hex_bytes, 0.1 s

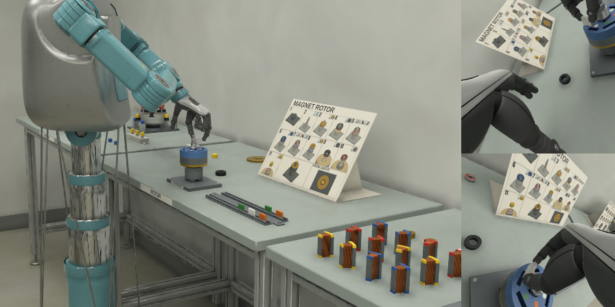R -103 394 2211, 0 100 0, 97 0 -26, 10, tips 15 29 124, 15 65 125, 7 44 63. L -153 397 2431, 0 100 0, -95 0 32, 96, tips 15 13 123, 22 -106 124, 4 -106 125. Base. Camera 551, 0 20 98, 100 -1 0

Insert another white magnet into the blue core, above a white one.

8018028087F57F97E6FFF800800800800800800800800800800800800800800800000800800800800800800800800800800800800
